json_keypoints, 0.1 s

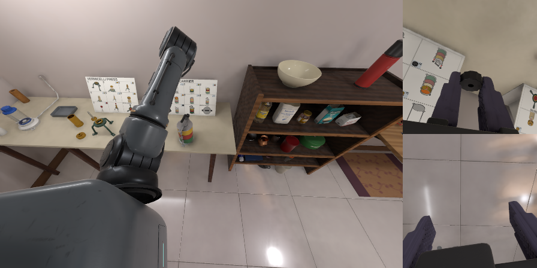R 573 -254 887, 0 0 -100, 0 -100 0, 94. L 53 831 1018, -5 44 -90, -99 -13 -1, 25. Base. Head 80 52. Camera 173 74 1640, 11 61 -79, 98 -17 0
{"right": {"points": [573.1, -253.4, 1006.9, 573.1, -196.5, 886.8, 573.1, -310.5, 886.9]}, "left": {"points": [59.6, 778.4, 1125.7, 31.2, 828.1, 1017.9, 75.5, 833.9, 1018.2]}, "base": [0.0, 0.0, 0.000], "head": [1.397, 0.909]}

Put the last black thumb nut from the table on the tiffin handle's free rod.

{"right": {"points": [573.2, -253.6, 1007.2, 573.2, -196.7, 887.2, 573.2, -310.7, 887.2]}, "left": {"points": [79.2, 730.3, 1125.8, 57.0, 779.3, 1018.0, 76.5, 784.0, 1018.0]}, "head": [1.395, 0.909]}
